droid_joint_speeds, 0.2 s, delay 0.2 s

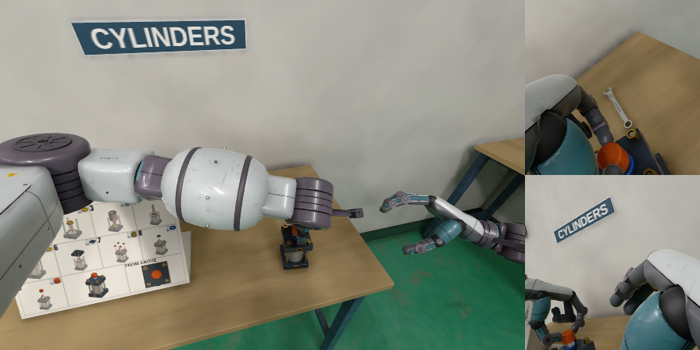R joints 105 92 -121 106 17 49 100, 507 -388 1049, 0 90 -43, 85 22 48, 88, tips 21 4 153, 30 112 155, 6 112 154. L joints 101 17 -99 117 43 -91 104, 568 -141 993, 0 -1 -100, -100 0 0, 13, tips 25 -34 133, 27 -80 136, 9 -56 78. Torso joints 519. Base. Camera 173 -8 1505, 79 -7 -61, -9 -100 0

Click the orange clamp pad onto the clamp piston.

[0.00, -0.01, 0.00, -0.01, 0.00, 0.00, 0.00, 0.26, 0.000, 0.000, 0.000, 0.000, 0.000, 0.000, 0.000, 0.000, 0.000, 0.03, 0.00, 0.05, 0.01, 0.05, -0.03, -0.03, 1.00, 0.000, 0.000, 0.000, 0.000, 0.000, 0.000, 0.000, 0.000, 0.000, 0.000, 0.000, 0.000, 0.00]
